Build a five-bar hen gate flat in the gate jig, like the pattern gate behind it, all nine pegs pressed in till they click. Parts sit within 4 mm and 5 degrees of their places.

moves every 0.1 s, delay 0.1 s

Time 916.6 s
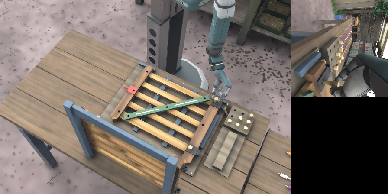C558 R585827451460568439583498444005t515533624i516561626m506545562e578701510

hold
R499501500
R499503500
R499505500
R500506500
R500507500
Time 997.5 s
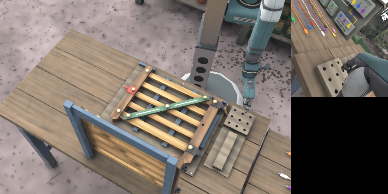C558 R620826446500600499487499401072t515488623i515606624m506543574e622687490

B557497435
R499500499 B562496430
B563496429
B562496431
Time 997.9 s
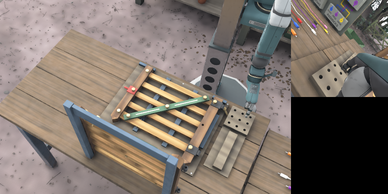C558 R621826440500600500472500404072t515488623i515606624m506543574e632687481

B557496436
B550497444
B541497456
R500500501 B530498468
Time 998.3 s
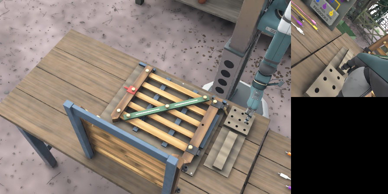C558 R622826431499600500453500412072t515488623i515606624m506543574e640687471

B516499483
R500500501
R499500501
hold
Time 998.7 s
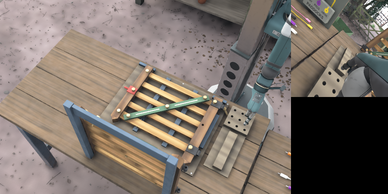C558 R622826428500600500446500416072t515488623i515606624m506543574e642687467

hold
hold
hold
hold
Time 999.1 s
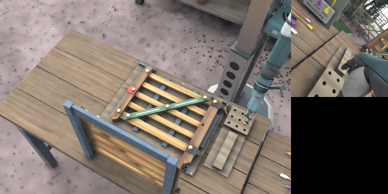C558 R622827428500600500446500416072t515488623i515606624m506543574e642687467

hold
R492501504499503500500t500504501i500496501 B500500500
R481503510497507501500t500511502i500488502
R471505515495511501500t500511501
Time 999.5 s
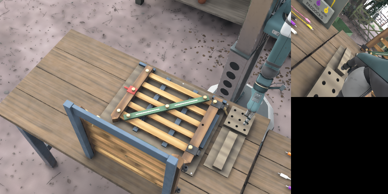C558 R621827429500600499445499416071t515489623i515605624m506543574e641687468

R465506519494513501500t500513500i500486500
R463506520494513502500t500510500i500489500
R465506520495513502500t500511500i500489500
R472505517496510502500t500513500i500488500
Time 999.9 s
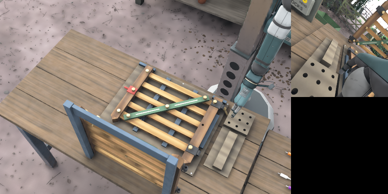C558 R607829436497600491431492428047t515504624i515588625m506543574e632692471

R479504513497507502500t500511500i500488500
R489502507498504501500t500510500i500488500
R496500503t500509500i500488500
Rt500509500i500489500
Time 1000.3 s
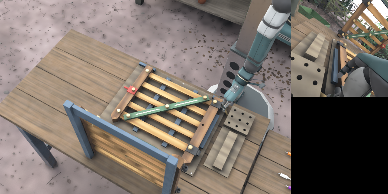C558 R598831440494599487424487436029t515515625i515576626m506543574e626695474

Rt500510500i500494500
Rt501506499i501492498
Rt500503500i500498500
Rt500508498i501491498
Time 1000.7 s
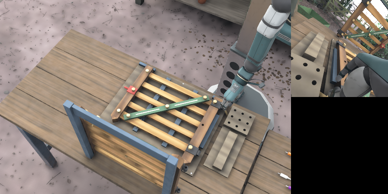C558 R598831441494599487424487437011t515527625i516564625m506543574e626695474

Rt502525491i504477490m500500497
Rt500504499i500497499m500501500
Rt500495502i498509503m500500501
Rt499491503
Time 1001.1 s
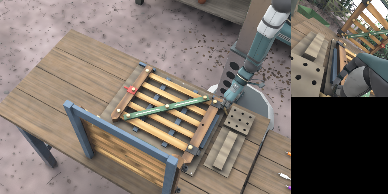C558 R598831441494599487424487437000t516539621i518550621m506544573e626695474

hold
hold
hold
hold
R502506502
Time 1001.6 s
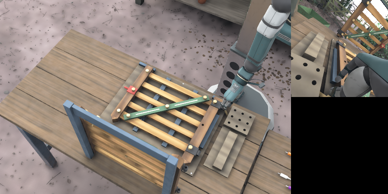C558 R598831441494599487424487437007t515531624i516562626m506544575e626695474

R504512504
R503515503
R503515503501499500500
R502514502
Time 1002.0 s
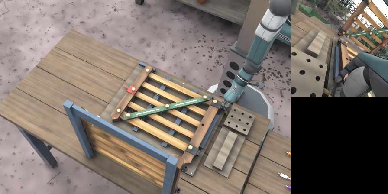C558 R599834442494599487424487437007t515531624i516562626m506544575e624699472

R501512501
R500507500
hold
R500500500
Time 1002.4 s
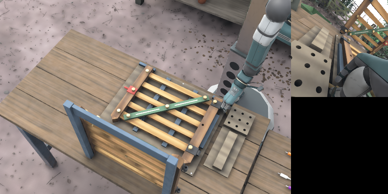C558 R599840442494599488424487436007t515531624i516562626m506544575e623703471

hold
R500501500
R500503500
R500505500499500501500
R500505500
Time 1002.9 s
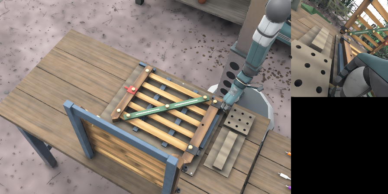C558 R599840442494599488424487436007t515531624i516562626m506544575e622704470

R500505500
R500506501
R500505501
R500505500
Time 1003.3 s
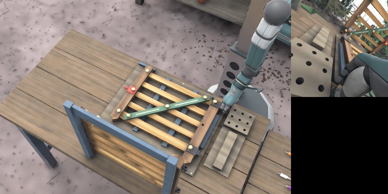C558 R599842442493599487424486436007t515531624i516562626m506544574e621706470

hold
R501505500
hold
R501504500
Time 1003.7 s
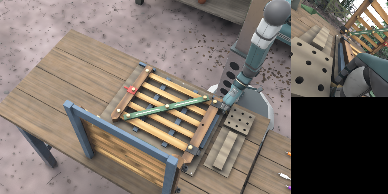C558 R599842442492599486425485436007t515531624i516562626m506543574e621707470

R501501500
R502499500500499500500
R502498499500498502500
R502499499499497504500
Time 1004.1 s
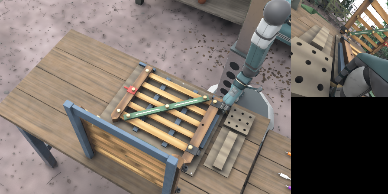C558 R599842443491599487425485435007t515531624i516562626m506544575e621706470

R502499499499497505500
R502500499500496505500
R501501499500496505500
R501502500499497505500
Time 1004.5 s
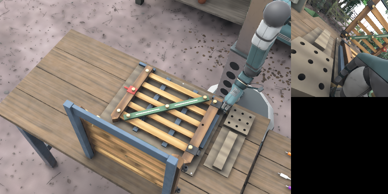C558 R599842442485598486430479432007t515531624i516562626m506544575e621708469

R501504500
R501505500500499501500
hold
hold
